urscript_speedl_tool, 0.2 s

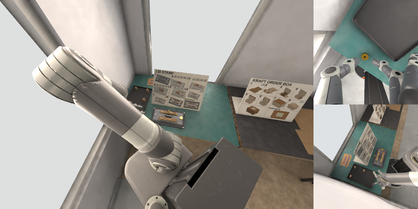R -221 774 447, 0 100 0, 90 0 43, 36, tips 0 -31 175, 30 123 159, 0 28 178, -30 122 159. Base. Head -42 54. Camera 828, 0 81 59, 100 0 0

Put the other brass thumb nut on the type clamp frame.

speedl(in_tool([-0.003, -0.010, 0.041, 0.02, 0.01, 0.00]), a=5)
rq_move(194)
set_thumb([0.000, 0.000, 0.000])
set_index([0.000, 0.000, 0.000])
set_middle([0.000, 0.000, 0.000])
set_ring([0.000, 0.000, 0.000])
set_base([0.000, 0.000, 0.00])
set_head([0.00, 0.00])
